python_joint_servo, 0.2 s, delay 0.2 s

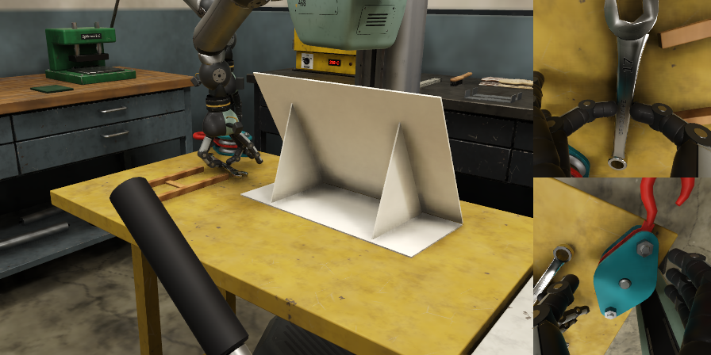R joints 95 39 -119 140 -69 -17 -41, 308 -178 940, 0 0 -100, -67 -74 0, 99, tips 0 -59 145, 23 58 147, 0 58 147, -23 58 147. L joints 86 4 -116 101 -64 -4 8, 374 -22 871, -9 0 -100, 100 3 -9, 12, tips 0 17 129, 23 -87 140, 0 -12 131, -23 -90 139. Torso joints 826. Base. Camera 864 1139 1263, -44 -84 -32, -89 46 0
right.servo_j([1.662, 0.688, -2.085, 2.446, -1.212, -0.298, -0.718])
right.gripper.move(0.099)
right.move_thumb(0.000, -0.059, 0.145)
right.move_index(0.023, 0.058, 0.147)
right.move_middle(0.000, 0.058, 0.147)
right.move_ring(-0.023, 0.058, 0.147)
left.servo_j([1.505, 0.074, -2.027, 1.769, -1.116, -0.068, 0.138])
left.gripper.move(0.012)
left.move_thumb(0.000, 0.017, 0.129)
left.move_index(0.023, -0.087, 0.140)
left.move_middle(0.000, -0.012, 0.131)
left.move_ring(-0.023, -0.090, 0.139)
torso.move(0.826)
base.move(0.000, 0.000, 0.000)

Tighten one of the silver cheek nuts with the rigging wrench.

right.gripper.move(0.100)
right.move_thumb(0.000, -0.060, 0.145)
left.servo_j([1.533, 0.083, -2.003, 1.794, -1.139, -0.046, 0.153])
left.gripper.move(0.000)
left.move_thumb(0.000, 0.012, 0.127)
left.move_index(0.023, -0.079, 0.144)
left.move_middle(0.000, -0.005, 0.127)
left.move_ring(-0.023, -0.089, 0.140)
